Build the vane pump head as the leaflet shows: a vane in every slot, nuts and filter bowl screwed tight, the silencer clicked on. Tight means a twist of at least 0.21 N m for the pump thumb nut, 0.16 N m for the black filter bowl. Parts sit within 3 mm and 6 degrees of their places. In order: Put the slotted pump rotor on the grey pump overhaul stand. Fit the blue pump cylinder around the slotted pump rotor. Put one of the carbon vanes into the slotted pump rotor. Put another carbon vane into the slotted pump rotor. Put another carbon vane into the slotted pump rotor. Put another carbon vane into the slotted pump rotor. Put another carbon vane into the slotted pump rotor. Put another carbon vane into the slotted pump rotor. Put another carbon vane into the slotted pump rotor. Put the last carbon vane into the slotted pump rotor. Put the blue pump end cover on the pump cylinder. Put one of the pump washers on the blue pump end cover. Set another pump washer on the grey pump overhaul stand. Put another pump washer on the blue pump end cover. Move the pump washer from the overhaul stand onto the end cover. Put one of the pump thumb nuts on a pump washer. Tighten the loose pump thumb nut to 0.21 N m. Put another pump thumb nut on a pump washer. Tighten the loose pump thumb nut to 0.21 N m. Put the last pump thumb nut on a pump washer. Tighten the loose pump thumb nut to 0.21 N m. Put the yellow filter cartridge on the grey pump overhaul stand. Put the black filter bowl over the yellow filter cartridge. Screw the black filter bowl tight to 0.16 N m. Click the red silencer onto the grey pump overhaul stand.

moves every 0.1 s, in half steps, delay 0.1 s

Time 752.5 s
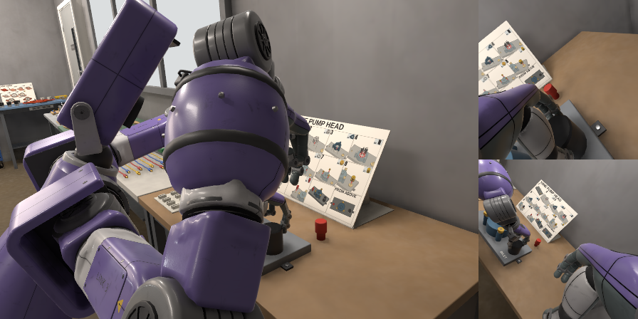C517 R511548374500600500559500580052t515513624i523580625m506581625r490540566e487553304 L512608448500600500411500454050t515487624i524422625m506422625r490460562e455546503

L501500498500544500500r500500497
L501500498498550499500
L501500496498542499500t498470493r500499497e475502525
L501500496500530500500
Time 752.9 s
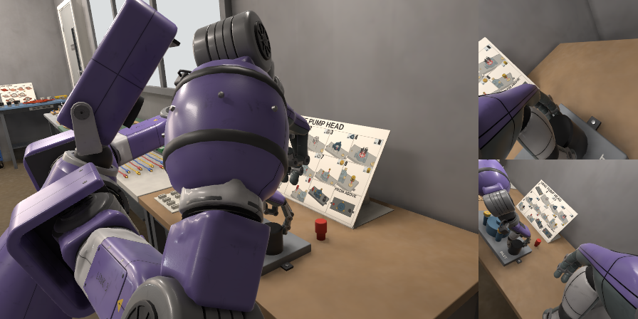C517 R511547375500600500559500580052t515513624i523580625m506581625r490540566e486552303 L512608448500600500402500483050t520487624i523422625m505423625r490459558e449548509

L501500498500498500500t494469493m501513496
Li500515498m501512497r500499499
Lt491470493
hold
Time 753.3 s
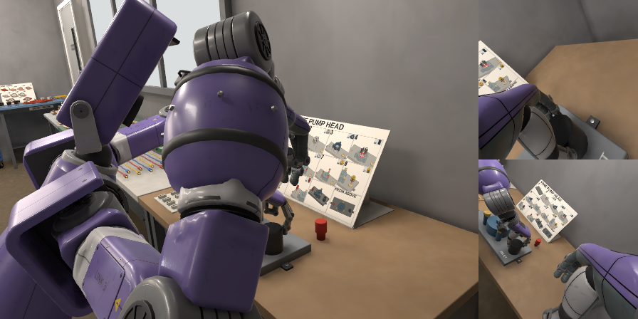C517 R511548374500600500559500580052t515513624i523580625m506581625r490540566e486552303 L512608448500600500402500481050t519487624i523422625m505423625r490458556e449547508

hold
Lt496473495i500514498m501512497r500499499
Lt496487499i500506500m501506499r500499500
Lt500501500i500499500m500499500r500501500
Lr500501501
Lt500501500i500498500m500498500
Lt500501500i500498500m500498500
